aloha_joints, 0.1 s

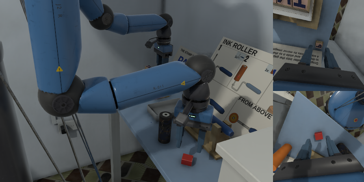R joints 7 -10 110 0 -100 -53, 370 -252 71, 0 0 -100, -72 69 0, 46. L joints 10 28 59 0 -87 -9, 588 307 58, 0 -1 -100, -2 100 -1, 38. Torso joints 725. Base. Camera 7 -707 526, 36 81 -46, 92 -40 1
[0.180, 0.481, 1.038, 0.007, -1.519, -0.164, 0.40, 0.126, -0.174, 1.922, 0.001, -1.750, -0.934, 0.49, 0.725, 0.000, 0.000, 0.000]

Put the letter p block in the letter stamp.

[0.178, 0.492, 0.972, -0.001, -1.459, -0.171, 0.40, 0.126, -0.173, 1.922, 0.001, -1.750, -0.934, 0.49, 0.725, 0.000, 0.000, 0.000]
